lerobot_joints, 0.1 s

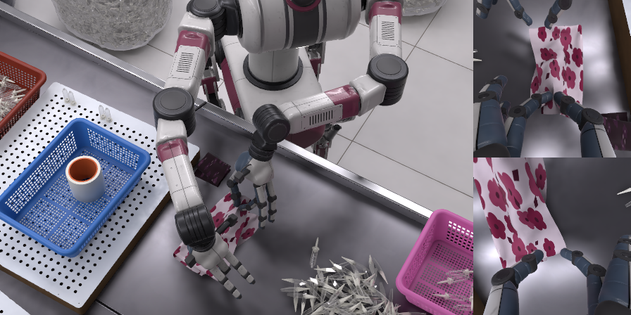R joints 130 29 89 33 -80 -98 -30, 810 -359 50, -8 16 -98, 82 57 2, 26, tips 0 -23 145, 23 101 131, 0 21 147, -23 100 132. L joints 130 -13 92 68 77 68 -57, 677 -260 71, 31 -37 -87, -78 -63 -1, 0, tips 0 11 145, 23 -78 145, 0 -6 146, -23 -78 145. Torso joints 24. Camera 1616 -485 1647, -56 13 -82, 23 97 0
{"right_j1.pos": 130.0, "right_j2.pos": 29.4, "right_j3.pos": 89.1, "right_j4.pos": 32.5, "right_j5.pos": -79.6, "right_j6.pos": -97.9, "right_j7.pos": -30.5, "right_grip.pos": 21, "right_thumb_x.pos": 0.0, "right_thumb_y.pos": -23.1, "right_thumb_z.pos": 144.8, "right_index_x.pos": 23.0, "right_index_y.pos": 101.0, "right_index_z.pos": 130.7, "right_middle_x.pos": 0.0, "right_middle_y.pos": 20.9, "right_middle_z.pos": 146.8, "right_ring_x.pos": -23.0, "right_ring_y.pos": 99.7, "right_ring_z.pos": 131.7, "left_j1.pos": 129.6, "left_j2.pos": -12.8, "left_j3.pos": 92.2, "left_j4.pos": 68.4, "left_j5.pos": 77.0, "left_j6.pos": 67.9, "left_j7.pos": -57.1, "left_grip.pos": 0, "left_thumb_x.pos": 0.0, "left_thumb_y.pos": 11.3, "left_thumb_z.pos": 144.9, "left_index_x.pos": 23.0, "left_index_y.pos": -77.8, "left_index_z.pos": 144.9, "left_middle_x.pos": 0.0, "left_middle_y.pos": -6.2, "left_middle_z.pos": 146.4, "left_ring_x.pos": -23.0, "left_ring_y.pos": -77.7, "left_ring_z.pos": 144.8, "t1.pos": 24.0}

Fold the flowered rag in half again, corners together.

{"right_j1.pos": 128.0, "right_j2.pos": 28.1, "right_j3.pos": 88.4, "right_j4.pos": 30.6, "right_j5.pos": -79.3, "right_j6.pos": -95.7, "right_j7.pos": -31.5, "right_grip.pos": 21, "right_thumb_x.pos": 0.0, "right_thumb_y.pos": -22.2, "right_thumb_z.pos": 144.9, "right_index_x.pos": 23.0, "right_index_y.pos": 103.4, "right_index_z.pos": 128.3, "right_middle_x.pos": 0.0, "right_middle_y.pos": 21.8, "right_middle_z.pos": 146.7, "right_ring_x.pos": -23.0, "right_ring_y.pos": 103.5, "right_ring_z.pos": 128.0, "left_j1.pos": 129.5, "left_j2.pos": -12.8, "left_j3.pos": 92.2, "left_j4.pos": 68.3, "left_j5.pos": 77.0, "left_j6.pos": 67.9, "left_j7.pos": -57.1, "left_grip.pos": 0, "left_thumb_x.pos": 0.0, "left_thumb_y.pos": -1.3, "left_thumb_z.pos": 139.2, "left_index_x.pos": 23.0, "left_index_y.pos": -77.7, "left_index_z.pos": 144.9, "left_middle_x.pos": 0.0, "left_middle_y.pos": 12.5, "left_middle_z.pos": 136.6, "left_ring_x.pos": -23.0, "left_ring_y.pos": -77.4, "left_ring_z.pos": 144.6, "t1.pos": 23.9}
